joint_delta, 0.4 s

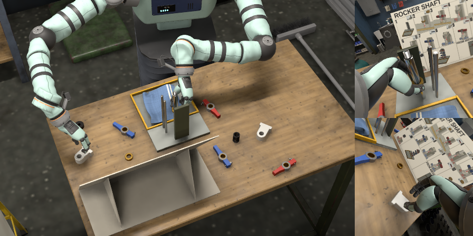R joints 59 73 -41 71 125 -74 -19, 598 -396 66, 0 0 -100, 72 69 0, 24, tips 13 21 105, 18 58 106, 3 58 105. L joints 81 25 -59 105 70 -117 157, 532 -65 116, 22 -44 -87, -90 -43 -1, 14, tips 14 -19 104, 13 -54 105, 5 -37 55. Torso joints 209. Base. Camera 1665 -211 1549, -60 8 -79, 14 99 -1

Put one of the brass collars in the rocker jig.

R500500500501500500501501t500500500i500500500m500501501 L433490453486387575477486t500495499i501505499m500500501 B500500500
